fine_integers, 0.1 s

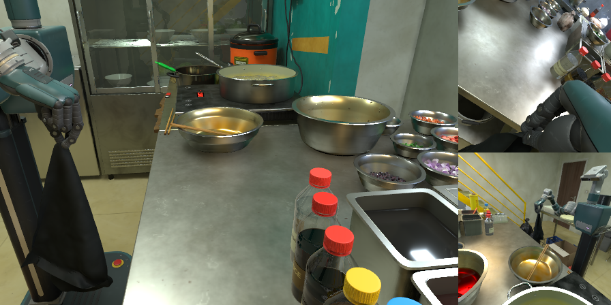R 240 -403 1021, 1 0 -100, 100 1 1, 0, tips 15 38 125, 24 48 125, 6 48 126, -10 43 56, -22 42 51. Camera 473 -988 1253, 10 90 -43, 99 -12 0
23952,-40339,102134,22106,22279,146,0,1475,3850,12547,2385,4789,12496,641,4765,12589,-978,4266,5558,-2203,4211,5067

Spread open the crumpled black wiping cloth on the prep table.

24127,-40380,102102,22115,22265,150,0,2089,8180,10083,1709,2897,11583,326,2816,11283,-987,4286,5536,-2170,4211,5065
